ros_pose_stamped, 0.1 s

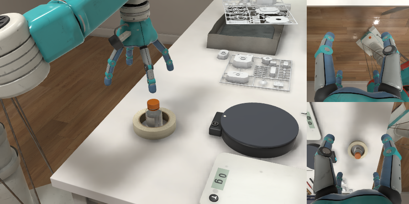R 431 -411 184, 0 0 -100, 0 100 0, 126, tips 0 -73 123, 73 0 123, 0 73 123, -72 0 123. L 419 -11 232, 0 0 -100, 0 -100 0, 126, tips 0 73 123, 73 0 123, 0 -73 123, -73 0 123. Camera 227 -1039 518, 29 80 -53, 93 -38 -5
right_pose: {position: {x: 0.4312, y: -0.4109, z: 0.1841}, orientation: {x: 0.000, y: 1.000, z: -0.001, w: 0.001}}
right_gripper: {position: 0.1261}
right_thumb: {thumb_x: 0.0000, thumb_y: -0.0727, thumb_z: 0.1228}
right_index: {index_x: 0.0729, index_y: 0.0000, index_z: 0.1229}
right_middle: {middle_x: 0.0000, middle_y: 0.0727, middle_z: 0.1229}
right_ring: {ring_x: -0.0722, ring_y: 0.0000, ring_z: 0.1229}
left_pose: {position: {x: 0.4191, y: -0.0105, z: 0.2320}, orientation: {x: -1.000, y: 0.000, z: 0.001, w: 0.000}}
left_gripper: {position: 0.1261}
left_thumb: {thumb_x: 0.0000, thumb_y: 0.0727, thumb_z: 0.1231}
left_index: {index_x: 0.0728, index_y: 0.0000, index_z: 0.1231}
left_middle: {middle_x: 0.0000, middle_y: -0.0728, middle_z: 0.1231}
left_ring: {ring_x: -0.0728, ring_y: 0.0000, ring_z: 0.1231}

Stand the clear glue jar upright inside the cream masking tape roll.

right_pose: {position: {x: 0.4176, y: -0.4242, z: 0.1940}, orientation: {x: 0.000, y: 1.000, z: 0.000, w: -0.001}}
right_thumb: {thumb_x: 0.0000, thumb_y: -0.0729, thumb_z: 0.1230}
right_index: {index_x: 0.0729, index_y: 0.0000, index_z: 0.1228}
right_middle: {middle_x: 0.0000, middle_y: 0.0727, middle_z: 0.1230}
right_ring: {ring_x: -0.0726, ring_y: 0.0000, ring_z: 0.1227}
left_pose: {position: {x: 0.4191, y: -0.0105, z: 0.2320}, orientation: {x: -1.000, y: 0.000, z: 0.000, w: 0.000}}
